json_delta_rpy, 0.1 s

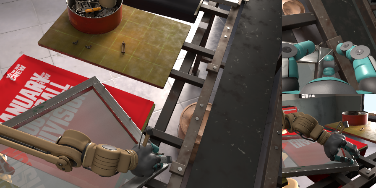R 812 -514 57, 81 -5 -59, -4 -100 3, 34, tips 0 -40 118, 24 14 120, -13 8 122. Camera 542 -850 1001, 27 52 -81, 92 -39 6

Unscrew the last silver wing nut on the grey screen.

{"arm": {"position": {"x": -2.7, "y": 2.4, "z": -0.2}, "rotation": {"roll": 0.7, "pitch": 1.2, "yaw": -3.2}, "grip": 0.29, "thumb": {"thumb_x": 0.0, "thumb_y": -0.3, "thumb_z": 0.9}}}
